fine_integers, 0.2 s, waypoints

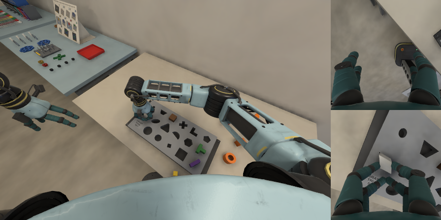R 437 63 39, 2 -2 -100, -20 -98 2, 19, tips 19 -18 131, 19 17 131, -19 6 127, -19 -6 127. L 378 399 164, 0 0 -100, 0 -100 0, 112, tips 19 66 131, 19 -66 131, -19 -66 131, -19 66 131. Base. Camera 123 -6 561, 55 -7 -83, -13 -99 0
43695,6348,3935,31080,-3167,310,1893,1855,-1771,13058,1857,1742,13108,-1857,623,12715,-1857,-645,12681,37756,39938,16416,31415,6,-34,11170,1855,6611,13104,1857,-6609,13103,-1857,-6609,13104,-1857,6613,13102,0,0,0

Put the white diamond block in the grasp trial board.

43590,6375,3973,31072,-3176,302,521,1855,-1671,13058,1857,1842,13108,-1857,723,12715,-1857,-645,12781,37754,39916,16425,31426,5,-19,11170,1855,6611,13104,1857,-6609,13103,-1857,-6609,13104,-1857,6615,13101,-2,-3,1
